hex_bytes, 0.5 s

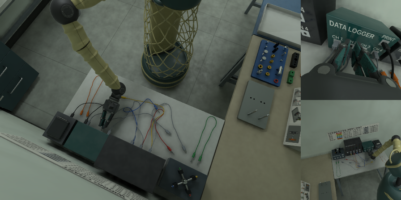R -258 1110 225, -38 32 -87, -91 0 40, 15. Base. Camera 1175, 2 95 32, 100 -2 0

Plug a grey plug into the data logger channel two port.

81A803848800800800EDD800800800
